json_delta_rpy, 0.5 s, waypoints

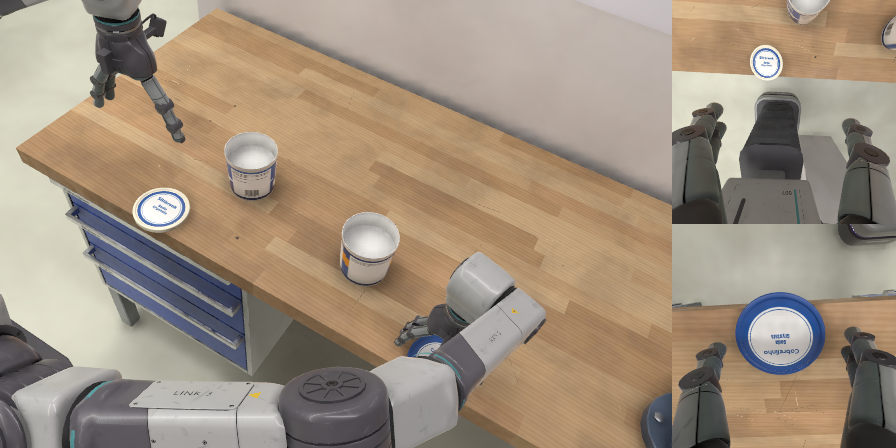R 540 -616 36, -1 0 -100, 0 100 0, 126, tips 0 -75 146, 12 74 147, -12 74 147. L 488 -45 336, 0 0 -100, 0 -100 0, 126, tips 0 75 145, 12 -74 147, -12 -74 147. Camera 28 -604 948, 57 25 -78, 50 -86 9

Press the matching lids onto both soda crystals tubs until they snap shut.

{"right": {"position": {"x": 2.3, "y": -1.9, "z": -3.6}, "rotation": {"roll": -0.2, "pitch": -0.5, "yaw": 0.0}, "index": {"index_x": 0.0, "index_y": -0.1, "index_z": 0.0}, "middle": {"middle_x": 0.0, "middle_y": -0.1, "middle_z": 0.0}}, "left": {"position": {"x": -0.4, "y": 0.1, "z": 0.1}, "rotation": {"roll": -0.1, "pitch": 0.0, "yaw": 0.0}}}
